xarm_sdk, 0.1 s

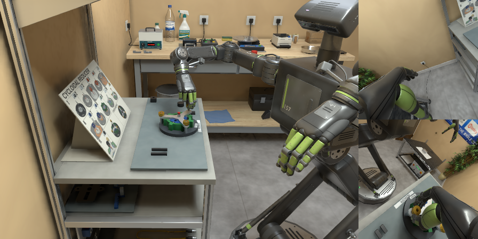R 352 -372 97, 0 -1 -100, 2 100 -1, 19, tips 15 29 124, 24 62 126, 6 63 124, -10 43 56, -22 42 51. L 350 305 261, -1 0 -100, -100 -1 1, 96, tips 15 12 123, 21 -106 124, 4 -106 125, -13 -107 122, -28 -104 102. Base. Camera 781 691 618, -30 -83 -46, -94 34 1
right.set_servo_cartesian([351.6, -372.0, 96.7, -179.5, 0.1, 178.8])
right.set_gripper_position(164)
right.move_thumb(15.3, 29.2, 124.3)
right.move_index(24.1, 62.4, 125.6)
right.move_middle(6.5, 63.1, 124.4)
right.move_ring(-9.9, 42.7, 56.1)
right.move_little(-21.8, 41.6, 50.7)
left.set_servo_cartesian([350.0, 305.2, 260.9, 179.7, -0.1, -89.5])
left.set_gripper_position(850)
left.move_thumb(15.1, 12.0, 123.1)
left.move_index(21.1, -105.7, 124.2)
left.move_middle(4.0, -106.2, 125.3)
left.move_ring(-12.5, -106.9, 121.5)
left.move_little(-28.1, -104.4, 102.2)
base.move(0.0, 0.0, 0.0)

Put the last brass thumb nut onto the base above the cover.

right.set_servo_cartesian([351.2, -372.4, 95.8, -179.6, 0.1, 178.8])
right.set_gripper_position(29)
right.move_thumb(16.4, 41.9, 121.1)
right.move_index(22.7, 55.2, 123.5)
right.move_middle(6.4, 58.9, 122.9)
right.move_ring(-10.1, 42.5, 56.0)
right.move_little(-21.1, 40.8, 51.2)
left.set_servo_cartesian([350.0, 305.3, 260.9, 179.7, -0.1, -89.5])
base.move(-0.2, -0.2, 0.0)
